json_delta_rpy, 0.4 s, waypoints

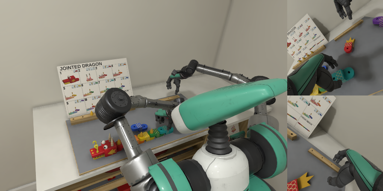R 702 -236 134, 0 1 -100, 100 5 0, 54, tips 15 12 125, 24 81 125, 6 81 125, -10 40 66, -21 39 59. L 506 -66 64, 2 -4 -100, -100 -6 -2, 44, tips 15 -17 124, 24 -75 126, 7 -76 125, -10 -43 56, -22 -41 52. Base. Camera -129 419 726, 75 -41 -53, -45 -89 6

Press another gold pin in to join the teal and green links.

{"right": {"position": {"x": 0.0, "y": 0.2, "z": 0.0}, "thumb": {"thumb_x": 0.2, "thumb_y": -0.4, "thumb_z": -0.1}, "index": {"index_x": 0.0, "index_y": 0.2, "index_z": 0.0}, "middle": {"middle_x": 0.0, "middle_y": -0.2, "middle_z": -0.1}, "ring": {"ring_x": -0.1, "ring_y": -0.1, "ring_z": -0.7}, "little": {"little_x": -0.2, "little_y": 0.4, "little_z": -0.3}}, "left": {"position": {"x": 117.0, "y": 80.1, "z": 16.1}, "rotation": {"roll": 1.1, "pitch": 0.5, "yaw": -1.0}, "grip": 0.47, "thumb": {"thumb_x": 0.1, "thumb_y": -0.3, "thumb_z": 0.0}, "index": {"index_x": 0.0, "index_y": -1.4, "index_z": 0.0}, "middle": {"middle_x": -0.1, "middle_y": -0.7, "middle_z": 0.0}, "ring": {"ring_x": 0.1, "ring_y": 2.4, "ring_z": 9.0}, "little": {"little_x": 0.9, "little_y": 2.2, "little_z": 6.1}}}
